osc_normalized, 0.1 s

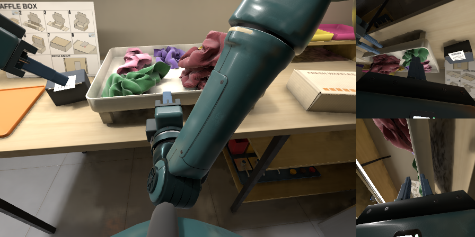R 427 -2 114, 100 3 -3, -3 -1 -100, 24. L 409 207 194, 52 -33 -79, 53 85 0, 0. Base. Head -4 42. Camera 113 -6 341, 74 -5 -67, -7 -100 0

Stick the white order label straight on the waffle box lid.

[0.000, 0.000, 0.000, 0.000, 0.000, 0.000, 0.56, 0.000, 0.000, 0.000, 0.000, 0.000, 0.000, 1.00, 0.001, 0.104, 0.000, 0.000, 0.000]
